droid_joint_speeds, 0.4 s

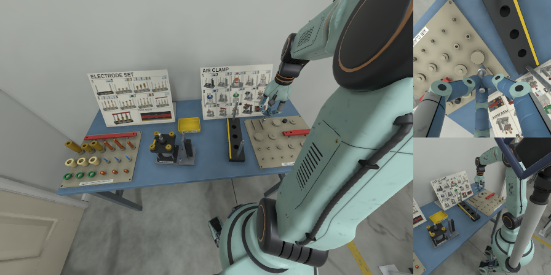R joints 37 6 107 5 60 -43, 337 -247 1092, 0 0 -100, 100 6 0, 2, tips 0 -10 146, 8 4 146, -8 4 146. Torso joints 280. Base. Head -24 54. Camera 39 180 1520, 53 -24 -81, -41 -91 0

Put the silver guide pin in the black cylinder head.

[-0.49, -0.11, 0.01, -0.06, 0.06, 0.52, 1.00, 0.000, 0.000, 0.000, 0.000, 0.000, 0.000, 0.000, 0.000, 0.000, 0.000, 0.000, 0.000, 0.000, 0.00, 0.00]
